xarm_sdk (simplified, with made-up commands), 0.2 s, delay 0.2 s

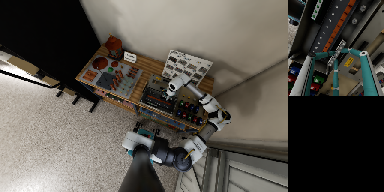R 502 -74 81, 4 1 -100, 100 -2 4, 26, tips 0 -8 199, 21 13 200, -22 12 199. Base. Camera 91 14 988, 35 14 -93, 36 -93 0
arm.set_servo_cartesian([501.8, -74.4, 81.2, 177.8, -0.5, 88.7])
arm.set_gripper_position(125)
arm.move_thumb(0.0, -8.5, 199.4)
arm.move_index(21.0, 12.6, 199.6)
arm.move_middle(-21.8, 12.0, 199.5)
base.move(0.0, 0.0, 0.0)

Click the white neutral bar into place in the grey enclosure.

arm.set_servo_cartesian([501.6, -74.8, 64.1, 177.7, -0.5, 88.7])
arm.set_gripper_position(55)
arm.move_thumb(0.0, 5.3, 194.3)
arm.move_index(19.7, 2.6, 197.8)
arm.move_middle(-20.3, 2.0, 197.8)
base.move(0.0, 0.1, 0.0)
